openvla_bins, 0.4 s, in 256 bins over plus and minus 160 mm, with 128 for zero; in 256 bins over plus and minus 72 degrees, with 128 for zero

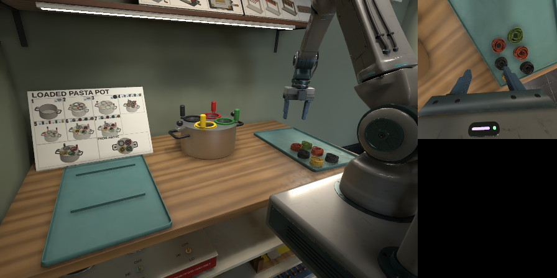R 363 -97 928, -3 93 38, 100 4 -3, 67. Base. Camera 1308, 2 -92 -38

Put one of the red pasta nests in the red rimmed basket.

191 164 137 128 142 134 156 128 128 128
